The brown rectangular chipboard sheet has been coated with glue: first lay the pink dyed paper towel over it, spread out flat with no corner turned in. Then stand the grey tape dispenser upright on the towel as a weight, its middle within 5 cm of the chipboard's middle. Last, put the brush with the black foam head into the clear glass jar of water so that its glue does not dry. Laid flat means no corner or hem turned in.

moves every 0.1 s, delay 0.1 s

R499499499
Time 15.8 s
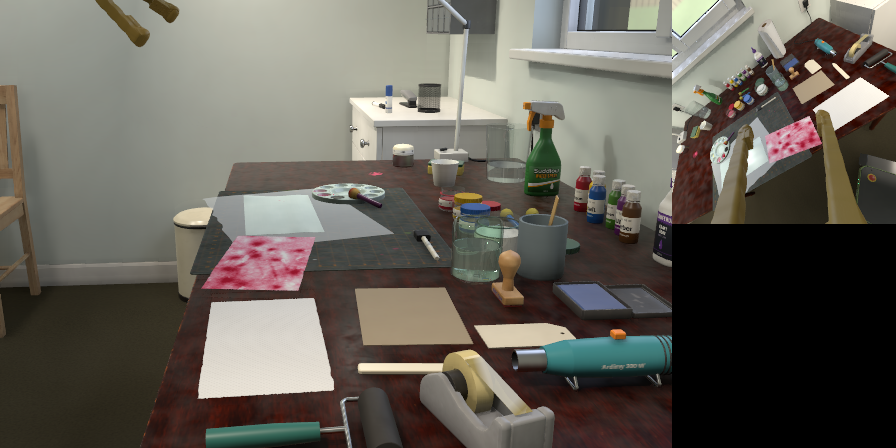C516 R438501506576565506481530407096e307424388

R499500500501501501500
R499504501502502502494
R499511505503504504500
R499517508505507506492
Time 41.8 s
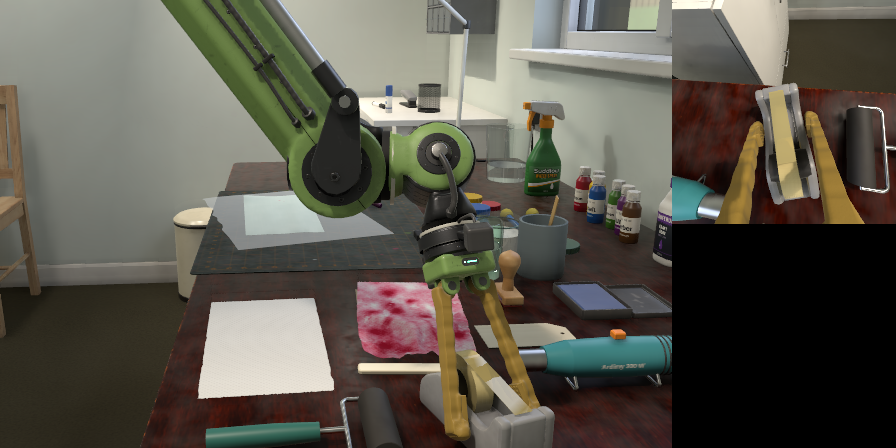C516 R537591395518586452407500464063e428442432

R499476501
R499470503
R499468505
R499468506
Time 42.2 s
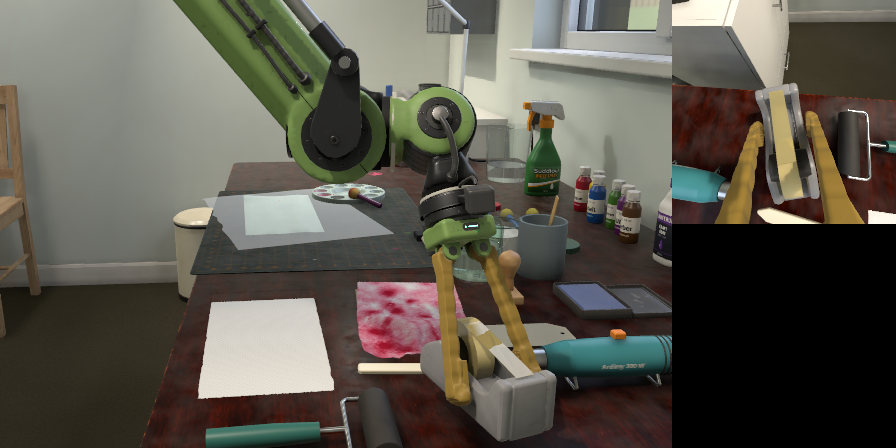C516 R537581396518586452407500464063e423438432

R498471506
R498479505
R499486503
R500493501
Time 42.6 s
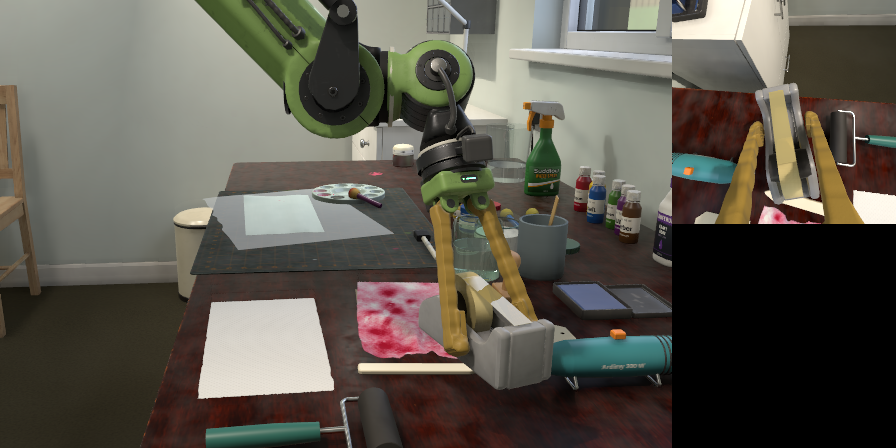C516 R536571399518586452407500464063e416432434

hold
hold
R499497506501498501500
R498497513501495501500
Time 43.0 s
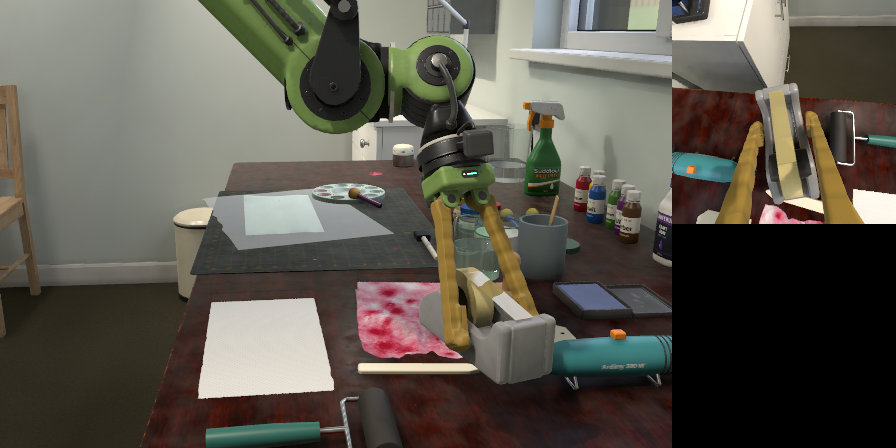C516 R537570399519586452407500464063e415432434

R497497525500491500500
R497497536500487500500
R497496546501484500500
R496496550501483500500
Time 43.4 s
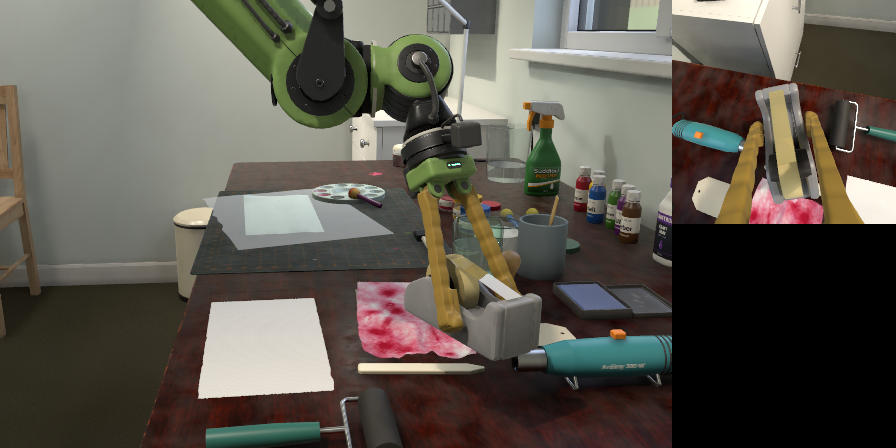C516 R536570412525586455413499450063e413430438

R496496552501482500500
R496497553501482500500
R496497552502482500500
R495496552502482500500
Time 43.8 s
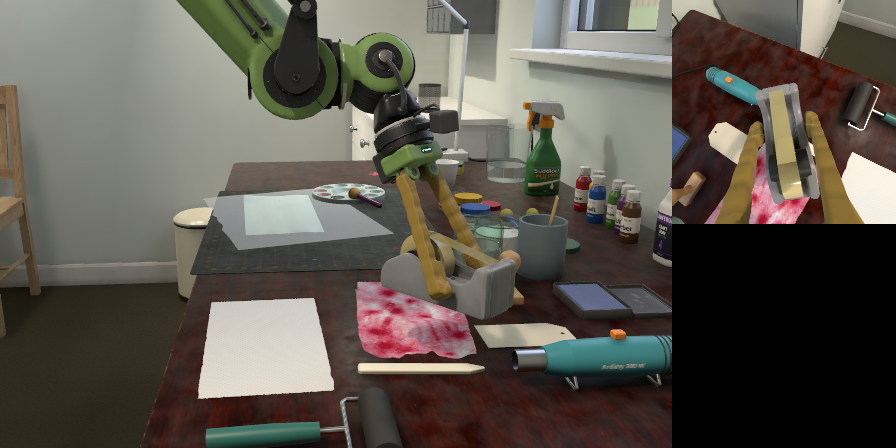C516 R535570435536586463430499429063e407427445

R496496552501482500500
R496496553501482500500
R496498552501482501500
R496502550501482501500
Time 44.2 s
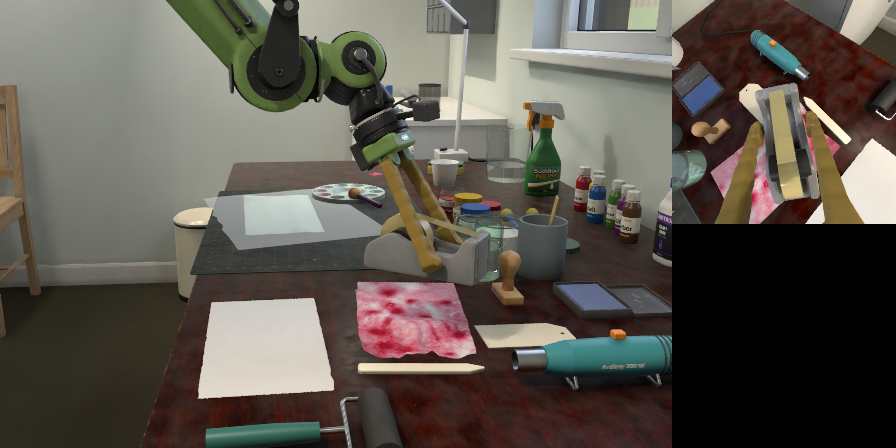C516 R533569458545586474451500413063e403425450

R496511544501484500500
R496522534501488500500
R498529519501493501500
R499532507501497501500
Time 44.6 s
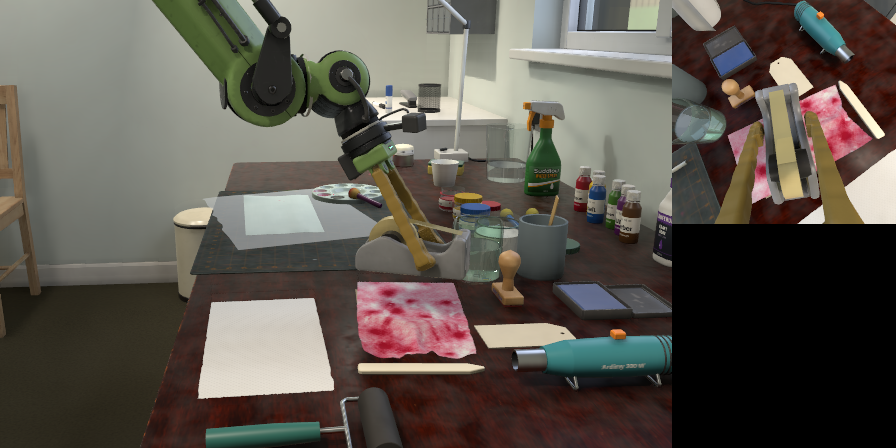C516 R532577475549586484470500405063e405426456

R499529500
R498524499
R499515499
R499508500
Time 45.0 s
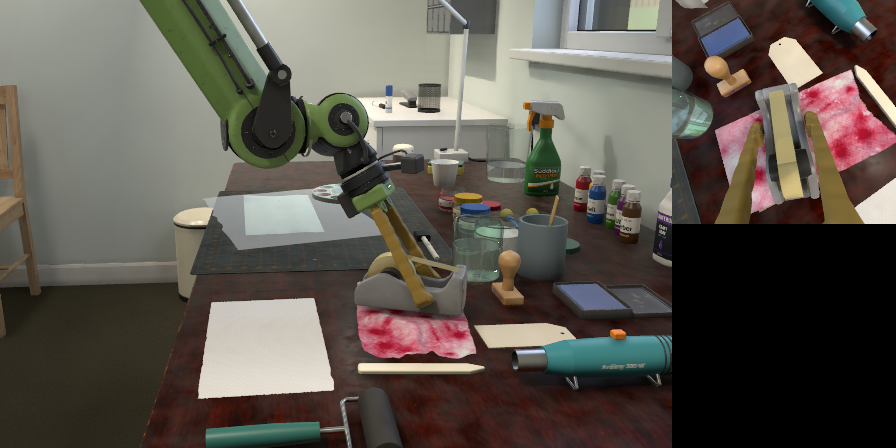C516 R532589476549586485471500404063e414433459

R499502499
hold
R499498499
hold
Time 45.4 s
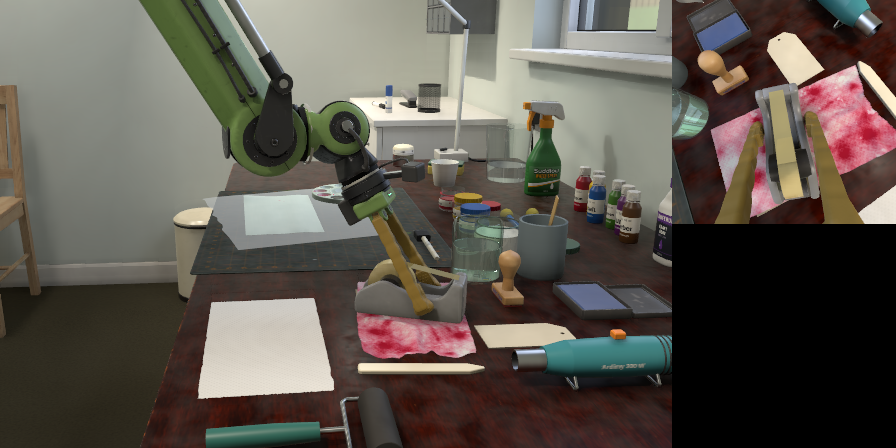C516 R532591476549586485471500404063e416434459

R499499499500500500525
hold
hold
hold
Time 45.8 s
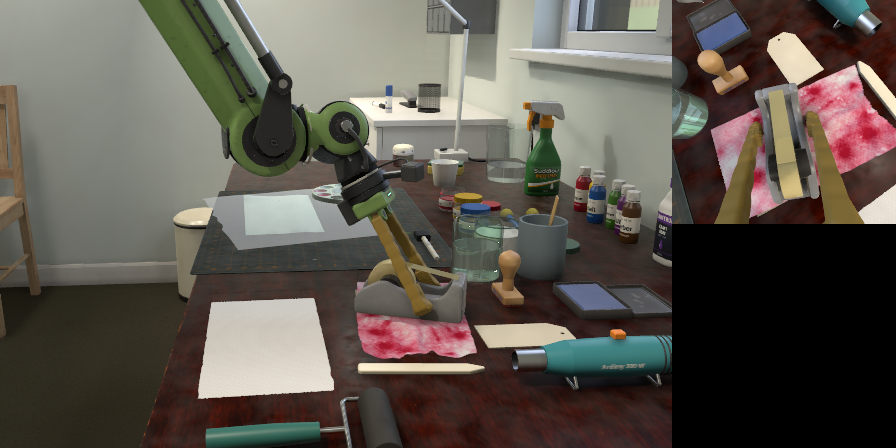C516 R532591476549586485471500404070e416434460

hold
hold
hold
R499494500
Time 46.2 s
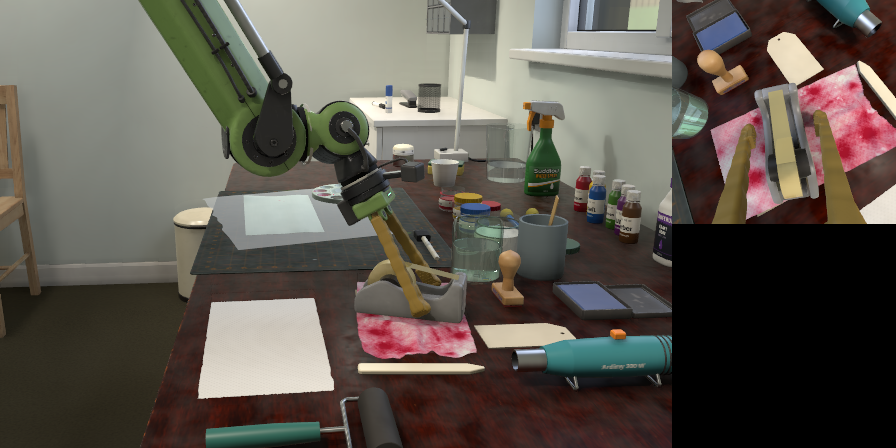C516 R532591476549586485471500404088e416434459

R498487500
R495476501
R493466501
R492457503
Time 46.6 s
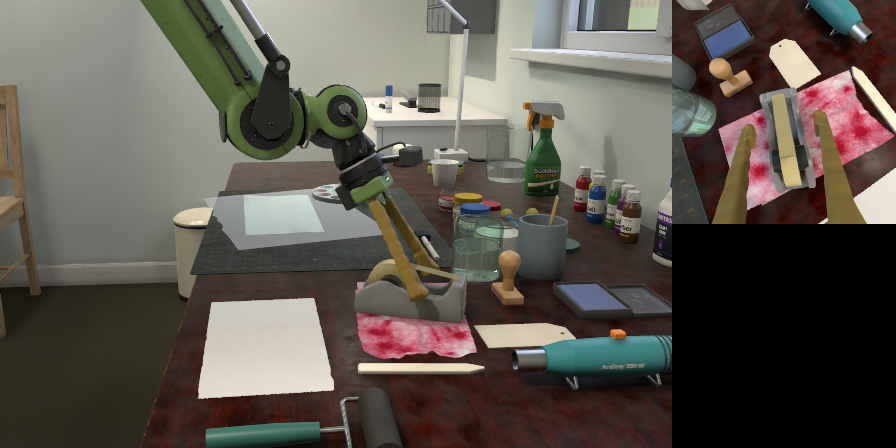C516 R531584476549586485471500404088e412431459

R493455505501502501495
R496461513505506503500
R500469520508510505490
R504479524509512507500
